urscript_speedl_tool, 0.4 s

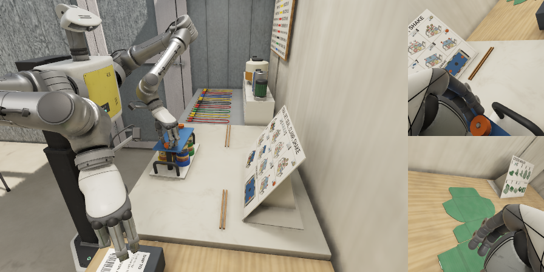R -161 365 289, 0 100 0, 45 0 -89, 40, tips 14 23 134, 26 79 135, 7 78 135, -11 44 71. L -164 442 801, 0 100 0, -79 0 61, 34, tips 15 -26 134, 26 -76 136, 7 -76 136, -11 -43 71. Base. Camera 583, -1 46 89, 100 2 0

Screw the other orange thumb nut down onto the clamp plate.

speedl(in_tool([0.001, 0.000, 0.000, 0.00, 0.00, 0.00]), a=5) # right
rq_move(156) # right
set_thumb([0.000, 0.000, 0.000]) # right
set_index([0.000, 0.000, 0.000]) # right
set_middle([0.000, 0.000, 0.000]) # right
set_ring([0.000, 0.000, 0.000]) # right
speedl(in_tool([-0.002, 0.002, 0.000, -0.01, -0.01, -0.81]), a=5) # left
rq_move(171) # left
set_thumb([0.000, 0.000, 0.000]) # left
set_index([0.000, 0.000, 0.000]) # left
set_middle([0.000, 0.000, 0.000]) # left
set_ring([0.000, 0.000, 0.000]) # left
set_base([0.000, 0.000, 0.000])
